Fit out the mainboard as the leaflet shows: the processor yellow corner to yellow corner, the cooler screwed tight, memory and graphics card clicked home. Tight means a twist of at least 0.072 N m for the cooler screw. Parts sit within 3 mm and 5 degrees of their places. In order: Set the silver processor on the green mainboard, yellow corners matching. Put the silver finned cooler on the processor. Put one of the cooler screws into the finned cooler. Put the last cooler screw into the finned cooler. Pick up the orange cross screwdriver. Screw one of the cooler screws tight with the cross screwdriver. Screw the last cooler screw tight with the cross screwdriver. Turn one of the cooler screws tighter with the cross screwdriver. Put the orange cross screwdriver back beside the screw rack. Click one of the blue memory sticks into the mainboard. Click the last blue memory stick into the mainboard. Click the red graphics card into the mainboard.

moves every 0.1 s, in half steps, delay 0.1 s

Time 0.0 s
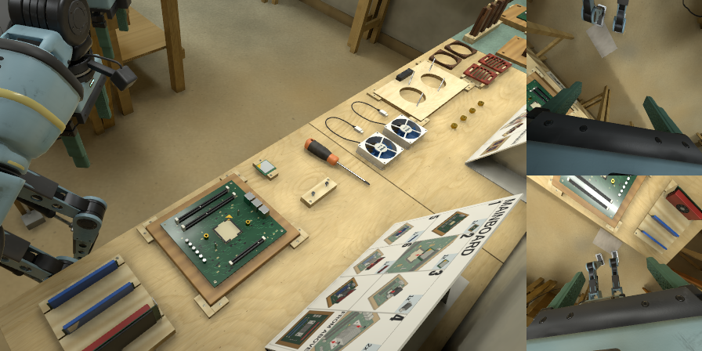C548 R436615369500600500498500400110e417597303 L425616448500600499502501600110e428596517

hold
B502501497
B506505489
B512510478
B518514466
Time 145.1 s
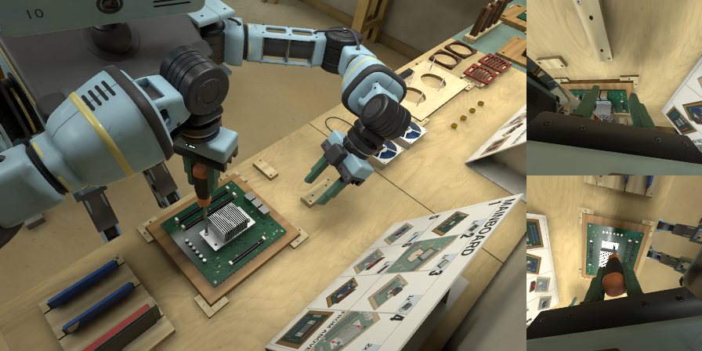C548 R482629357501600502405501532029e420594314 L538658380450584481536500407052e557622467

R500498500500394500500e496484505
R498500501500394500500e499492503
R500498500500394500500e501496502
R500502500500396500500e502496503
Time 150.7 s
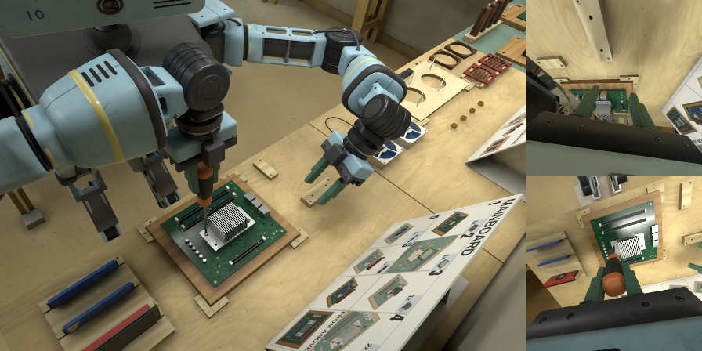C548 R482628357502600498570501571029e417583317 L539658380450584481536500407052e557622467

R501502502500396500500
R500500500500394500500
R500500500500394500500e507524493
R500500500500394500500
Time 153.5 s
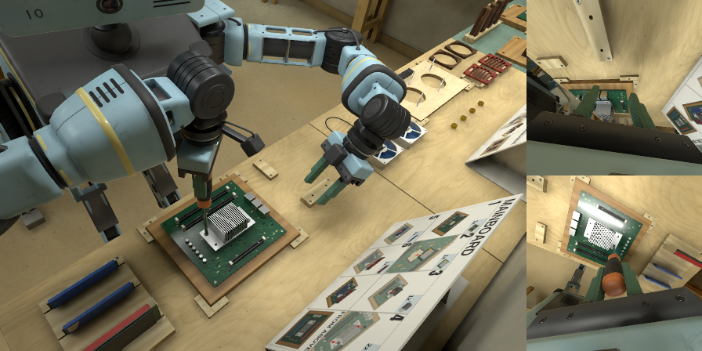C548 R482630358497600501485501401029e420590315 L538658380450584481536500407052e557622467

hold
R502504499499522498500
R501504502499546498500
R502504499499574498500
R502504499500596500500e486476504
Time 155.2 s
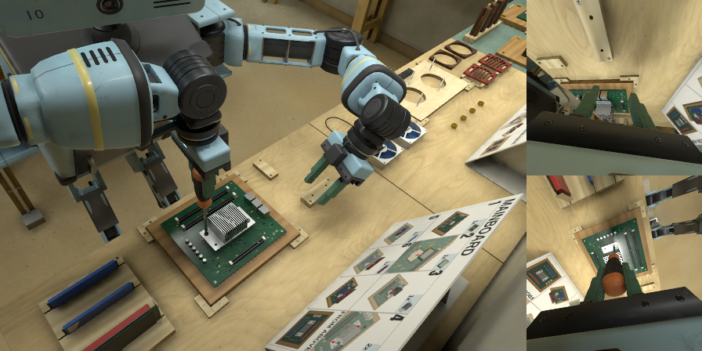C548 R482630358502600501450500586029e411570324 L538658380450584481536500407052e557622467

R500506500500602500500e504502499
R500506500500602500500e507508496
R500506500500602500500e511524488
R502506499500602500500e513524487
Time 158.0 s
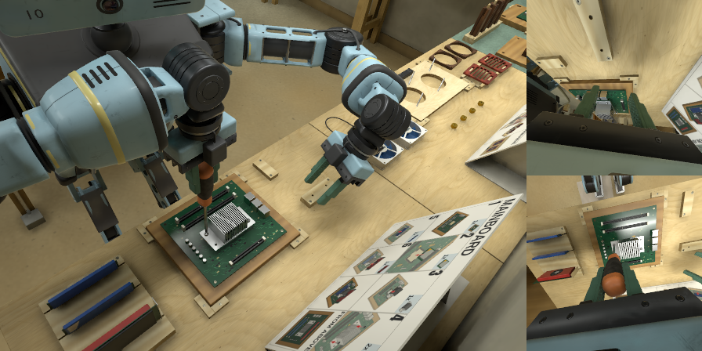C548 R482629357502600498563500578029e417584317 L539658380450584481536500407052e557622467

R500498500500394500500
R501498502500394500500
R501500502500394500500
R500502500500394500500e508522494
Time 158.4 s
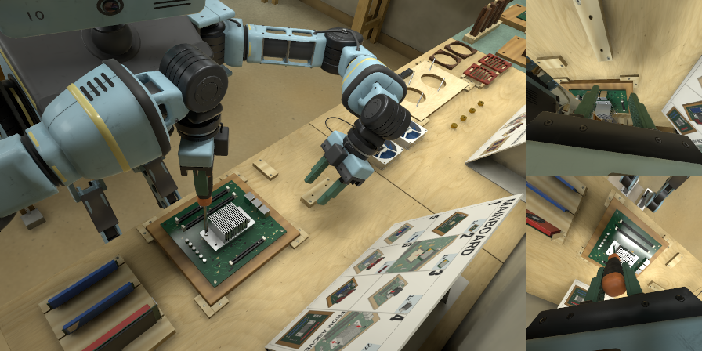C548 R482628357503600500490500599029e419590315 L538658380450584481536500407052e557622467

R500502500500396500500
R500500500500394500500e502504499
R500500500500394500500e497490502
R500500500500410500500
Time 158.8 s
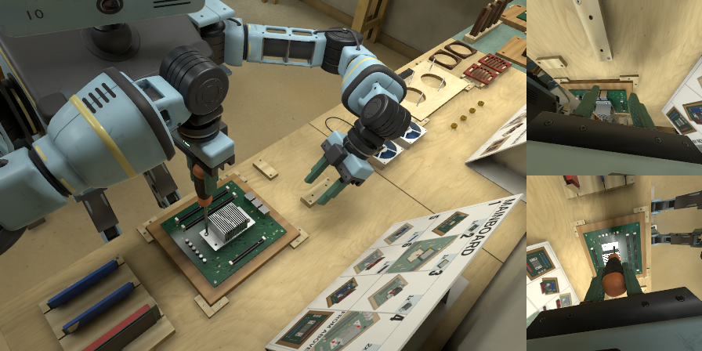C548 R482629357502600502423500563029e420594314 L539658380450584481536500407052e557622467

R500502500500432500500e500498500
R500502500500460500500e495488503
R499502498500484500500
R499506498e496494501
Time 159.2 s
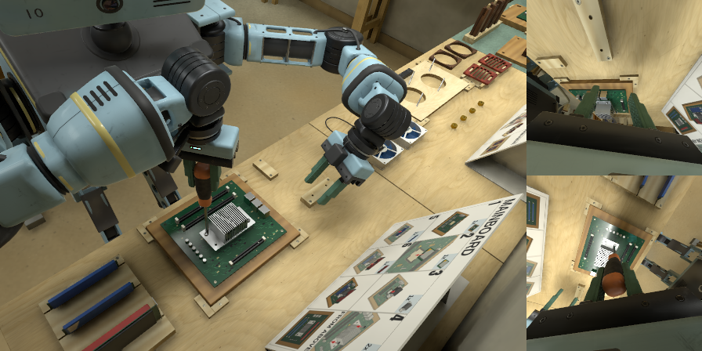C548 R482629357501600502401501517029e420592314 L539658380450584481536500407052e557622467

R500504500
R500508500500500500500
R500510500
R500512500
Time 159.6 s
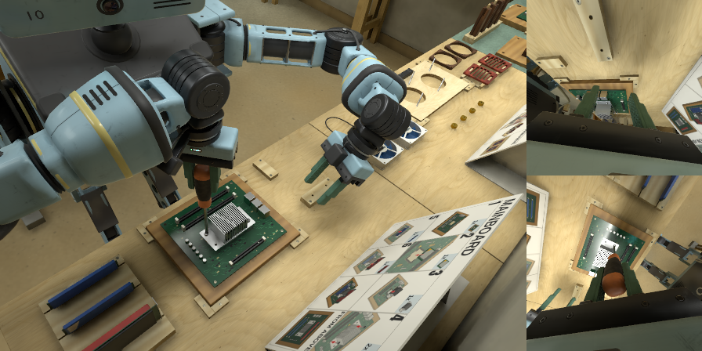C548 R482630357501600502401501515029e419591314 L538658380450584481536500407052e557622467

hold
R500512500
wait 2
R500506500
R501498497
R499494498
hold
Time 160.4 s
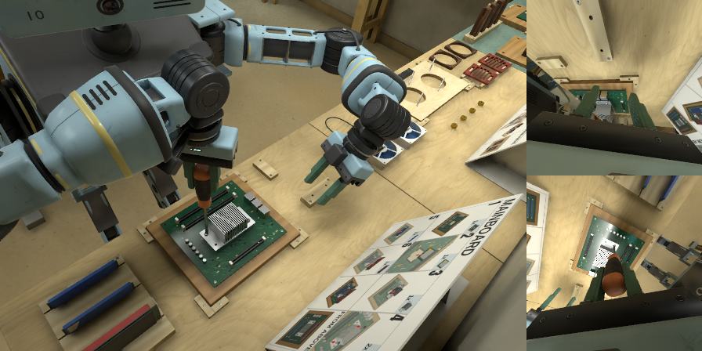C548 R482630357501600502401501515029e419591314 L539658380450584481536500407052e557622467

R498496501
hold
hold
R501500502
hold
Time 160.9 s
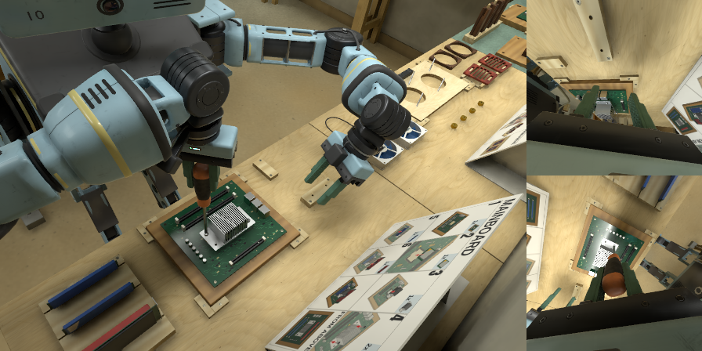C548 R482629357501600502401500515029e419591314 L539658380450584481536500407052e557622467

R499502503
R501504502
R501504502
R500504500
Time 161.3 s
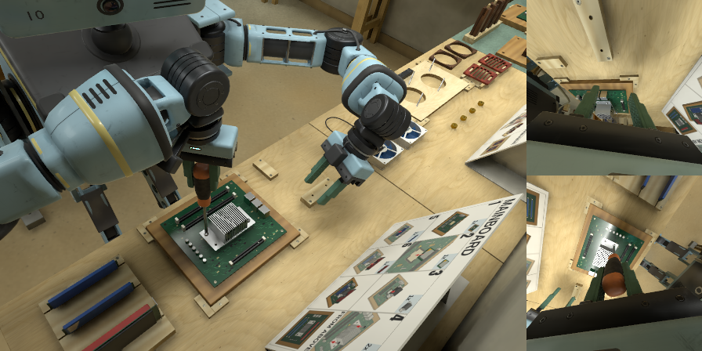C548 R482629358501600502401501515029e419591314 L539658380450584481536500407052e557622467

R500504500
R500504500
hold
R500504500
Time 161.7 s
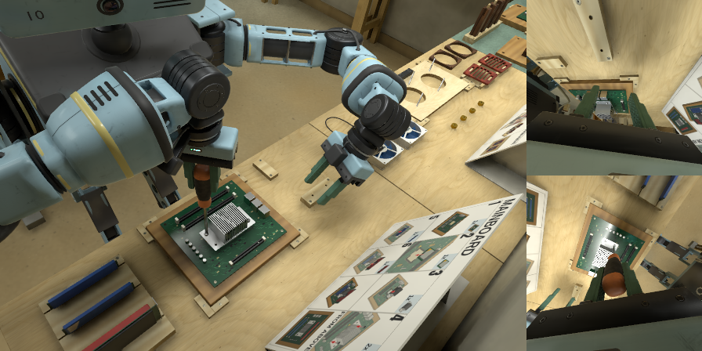C548 R482630358501600502401500515029e419592314 L539658380450584481536500407052e557622467

hold
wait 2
R500504500
R500506500500504500500
R502506499500522500500
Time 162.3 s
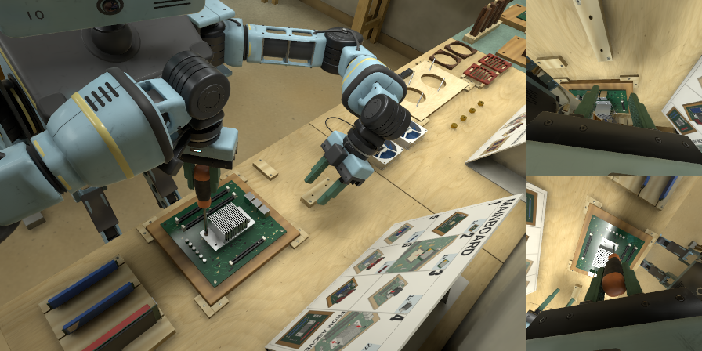C548 R482630358501600502401500515029e419592314 L538658380450584481536500407052e557622467

R502506499500544500500
R502506499500558500500
R502506499500564500500e489482502
R500506500499566498500
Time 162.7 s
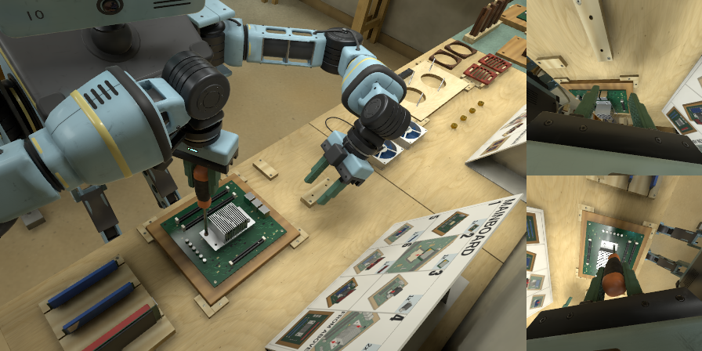C548 R482630358501600502409500541029e419590315 L538658380450584481536500407052e557622467

R500506500499562498500
R502506499500540500500
R502506499500516500500
hold
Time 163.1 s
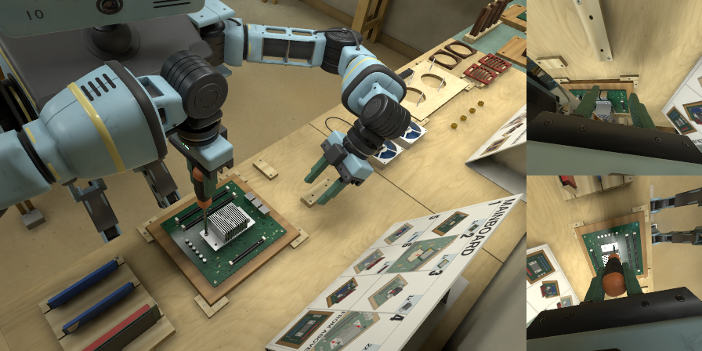C548 R482631358502600502433500574029e417587315 L538658380450584481536500407052e557622467

hold
R500506500500520500500
R502506499500542500500
R502506499500550500500
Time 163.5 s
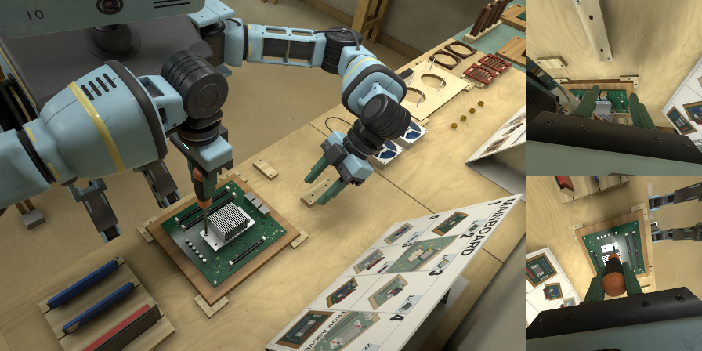C548 R482631358502600501438500579029e417586315 L538658380450584481536500407052e557622467

R500506500499550498500
R500506500499550498500e493482507
R500506500500548500500
R500506500500530500500
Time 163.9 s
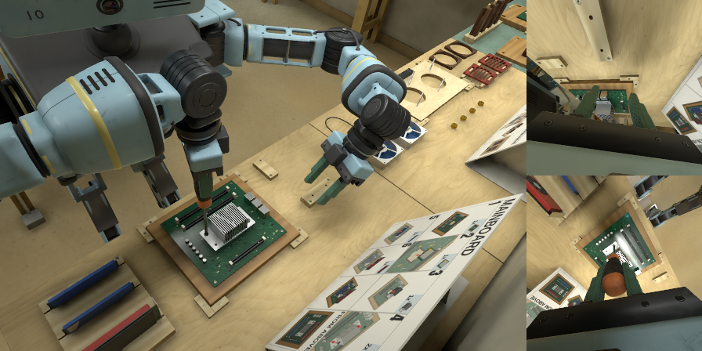C548 R482631358503600500471500596029e416583317 L538658380450584481536500407052e557622467

hold
R500506500500502500500
hold
R500506500500502500500
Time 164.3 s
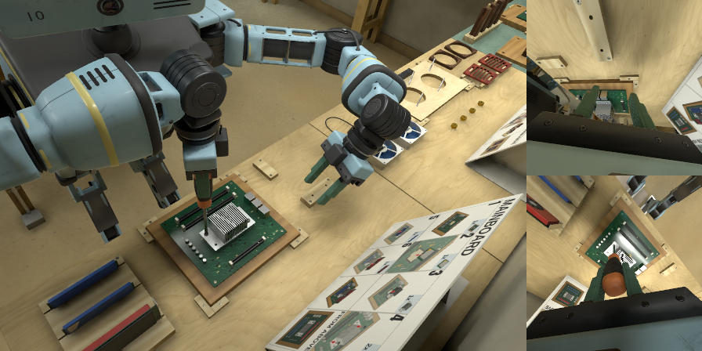C548 R482631358503600500484500599029e415582317 L538658380450584481536500407052e557622467

R502506499500516500500
R502506499500530500500
R502506499500538500500
R502506499500540500500
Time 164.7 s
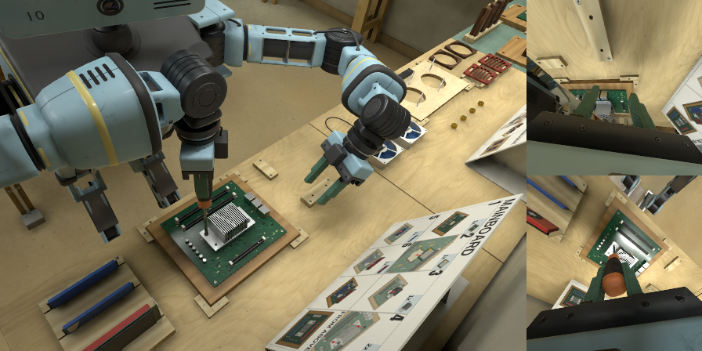C548 R482631357503600500498500600029e415581317 L538658380450584481536500407052e557622467

R500506500498540501500
R500508500497538499500
R500508500499524498500
R500508500500508500500
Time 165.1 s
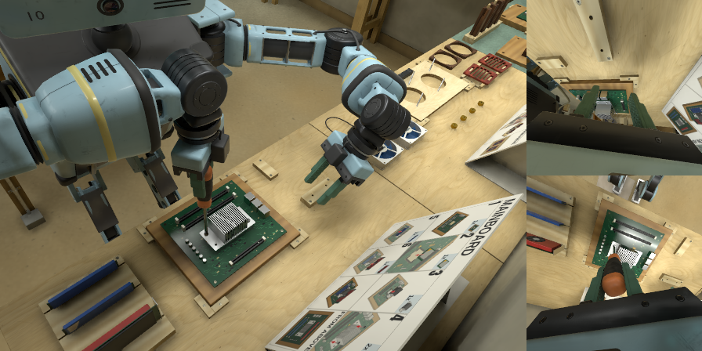C548 R482631358503600499526500597029e415579319 L538658380450584481536500407052e557622467

hold
hold
R500508500500520500500
R500508500500538500500e498484508
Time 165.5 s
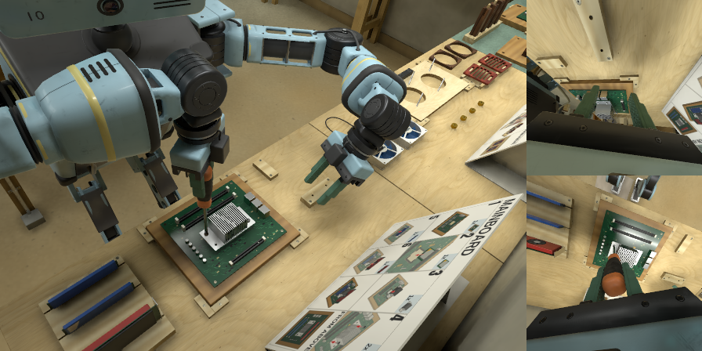C548 R482631358503600499528500596029e414579319 L538658380450584481536500407052e557622467

R502506499500546500500e500488507
R502506499500548500500e506506498
R502506499500548500500
R502506499500544500500
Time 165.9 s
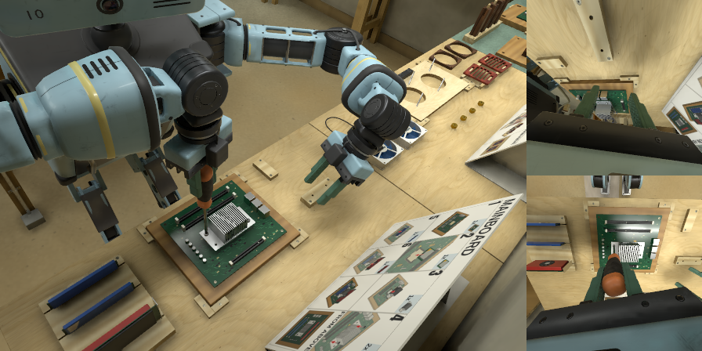C548 R482631358502600498559500581029e414577320 L538658380450584481536500407052e557622467

R500506500500528500500
hold
hold
hold
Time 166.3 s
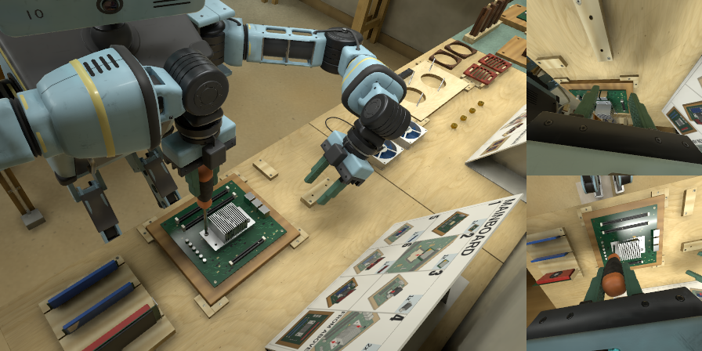C548 R482631358502600498571500570029e414577320 L538658380450584481536500407052e557622467

R502506499500520500500
R502506499500540500500e503506498
R500508500500546500500e507512496
R500506500500546500500
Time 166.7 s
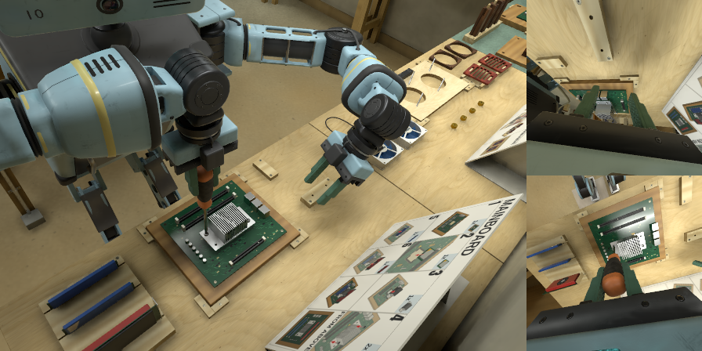C548 R482631358501600498583500556029e415577320 L538658380450584481536500407052e557622467

R502506499500548500500
R502506499500546500500e503502501
R500506500500528500500
R499506498500510500500
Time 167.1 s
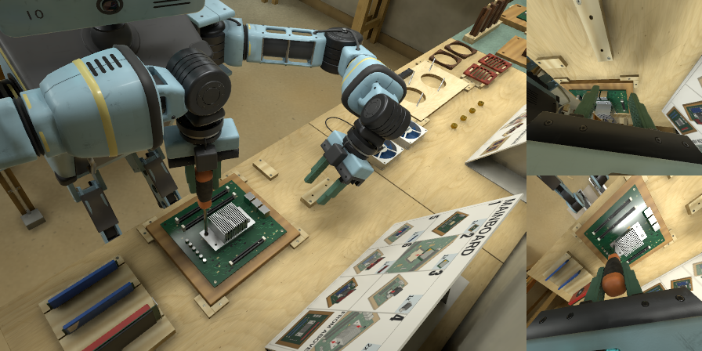C548 R482631358500600497596501527029e415577321 L538658380450584481536500407052e557622467

hold
hold
R502506499500518500500
R502506499500536500500
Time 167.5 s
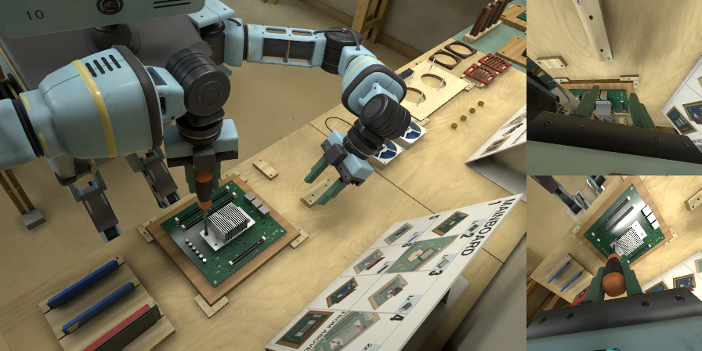C548 R482631358500600498597500524029e415577320 L538658380450584481536500407052e557622467

R500506500498544501500e505508497
R500506500498544501500
R499506498500544500500
R499506498500542500500
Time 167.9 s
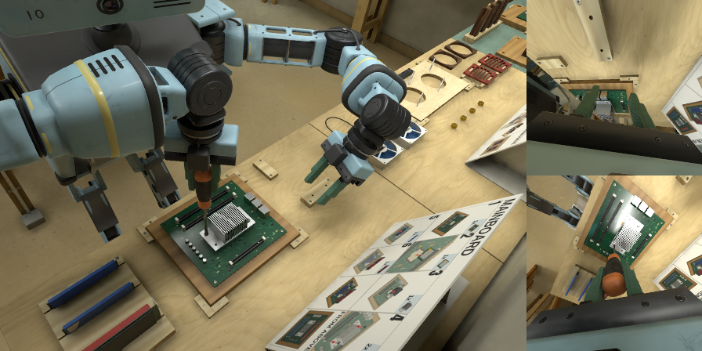C548 R482631358499600498600501492029e415577320 L539658380450584481536500407052e557622467

R500506500500526500500
R500506500498510501500
hold
hold
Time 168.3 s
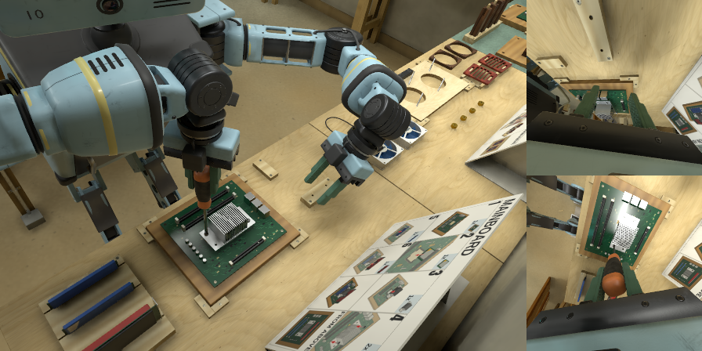C548 R482631358499600498597501477029e415576321 L539658380450584481536500407052e557622467

R499506498500516500500
R499506498500534500500
R500506500500542500500
R500506500498542501500
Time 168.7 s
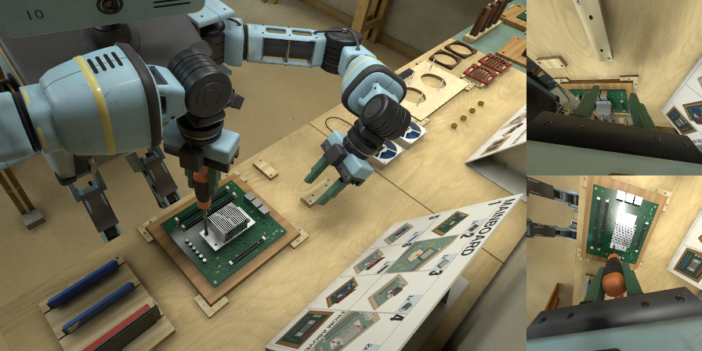C548 R482631358499600498592500462029e415575322 L538658380450584481536500407052e557622467

R501506502498542501500
R500506500500538500500
R500506500500524500500
hold
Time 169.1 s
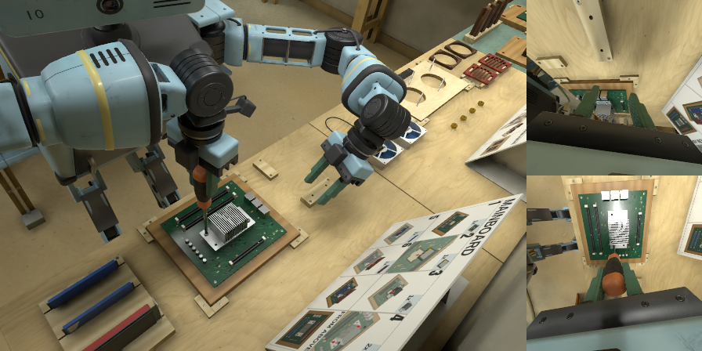C548 R482631358498600498578500438029e414572323 L538658380450584481536500407052e557622467

hold
R500502500
R500500500
R500496500
R498492501
R498488501
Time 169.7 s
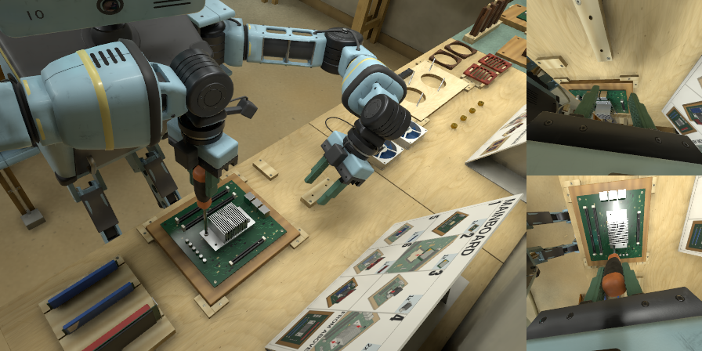C548 R482631358498600498577501436029e414572324 L539658380450584481536500407052e557622467

R498484501
hold
hold
hold
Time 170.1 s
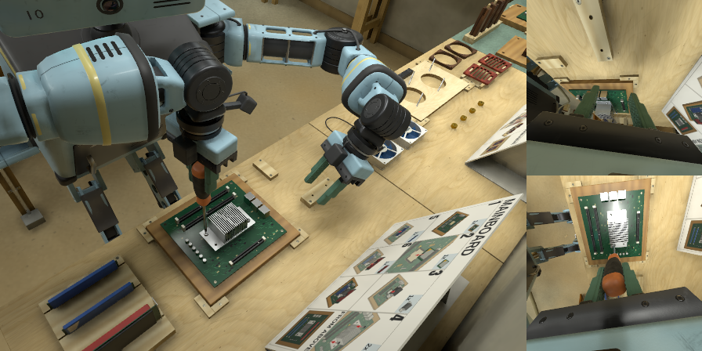C548 R481628358498600498577500436029e414571324 L538658380450584481536500407052e557622467

R500500500500480500500
R500500500500458500500
R500500500500432500500
R502500499500414500500
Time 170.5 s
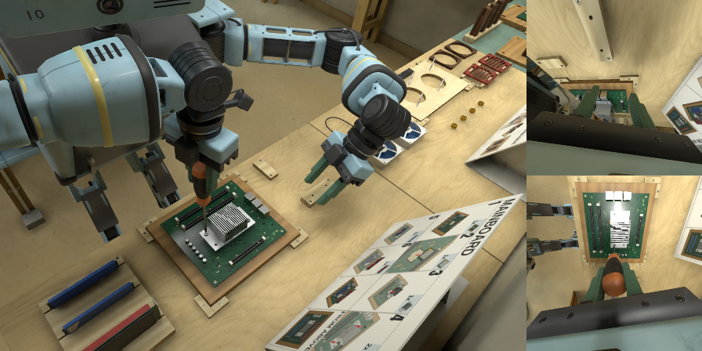C548 R481628358498600498586500449029e414573323 L539658380450584481536500407052e557622467

R500502500500406500500
R500502500500404500500
R500500500500402500500
R502500499500402500500
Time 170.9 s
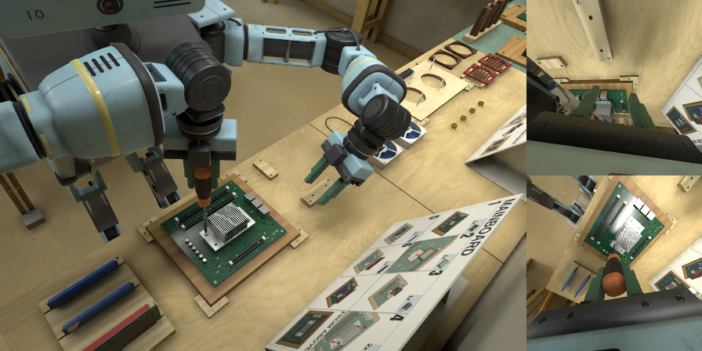C548 R482629358500600497599500513029e416579319 L539658380450584481536500407052e557622467

R502500499500404500500
R500500500500404500500
R500500500500404500500
R500500500500402500500e504522492
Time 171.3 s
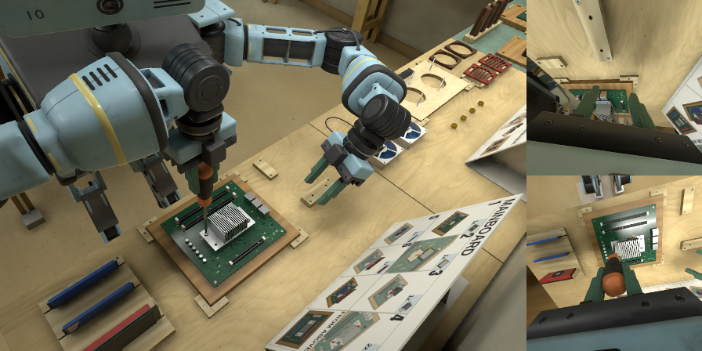C548 R482629357502600498566501575029e417585316 L539658380450584481536500407052e557622467

R500500500500404500500
R500500500500404500500
R500500500500402500500
R500502500500402500500e504516495
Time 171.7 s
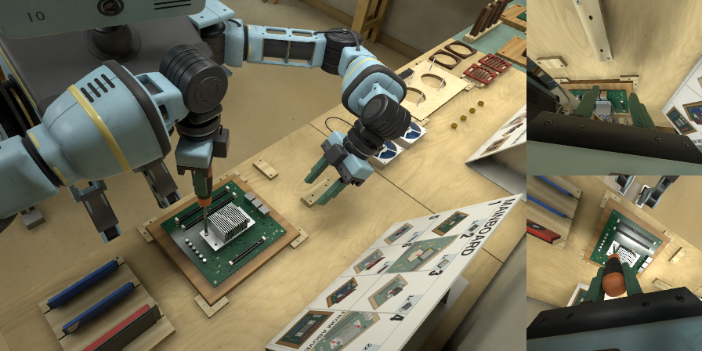C548 R482629357503600499500501600029e419590315 L539658380450584481536500407052e557622467

R498500501500404500500e497496499
R498500501500408500500
R501500502500422500500
R501502502500444500500
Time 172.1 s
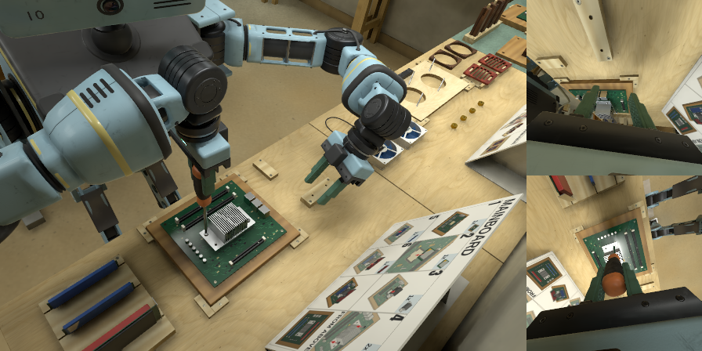C548 R482629357503600501435501576029e419592314 L539658380450584481536500407052e557622467

R502500499500470500500
R500502500
hold
R500500500500500500500
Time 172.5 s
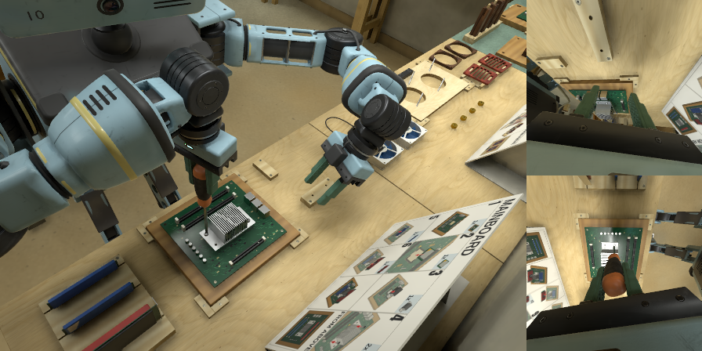C548 R482629358502600502417501555029e420595314 L539658380450584481536500407052e557622467

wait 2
R500500500
R498502501
R498504501e497494499
R500504500
R500504500
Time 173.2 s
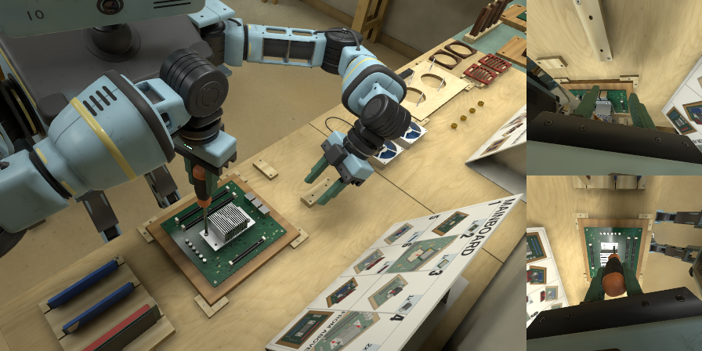C548 R482630358502600502417500555029e420595314 L539658380450584481536500407052e557622467

R500506500
R500504500
hold
hold
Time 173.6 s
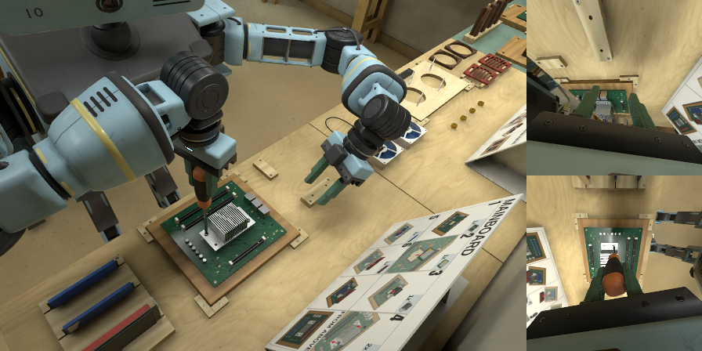C548 R482631358502600502417500555029e420595313 L539658380450584481536500407052e557622467

R500506500
R502508499500502500500
R502508499500518500500
R502508499500538500500
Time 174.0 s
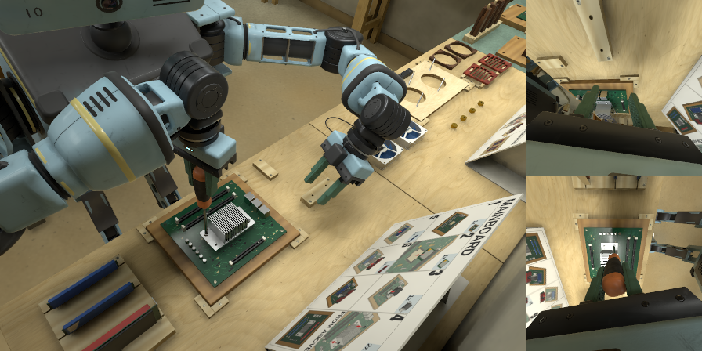C548 R482631358502600502418500557029e420595313 L538658380450584481536500407052e557622467

R502508499500546500500
R502508499500548500500
R502508499500548500500
R500508500499548498500
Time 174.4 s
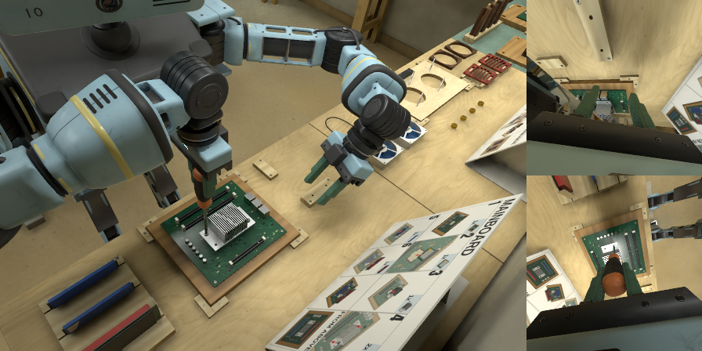C548 R482631357502600501441500581029e419593314 L538658380450584481536500407052e557622467

R500508500499548498500
R502508499500546500500
R502508499500530500500
hold
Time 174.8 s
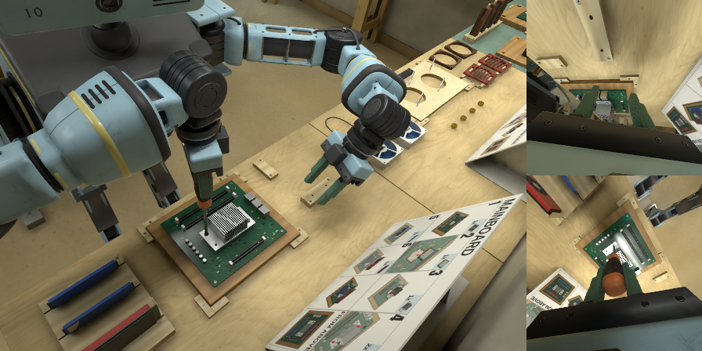C548 R482631357503600501469500595029e419591314 L538658380450584481536500407052e557622467

hold
hold
R502504499
R502502499
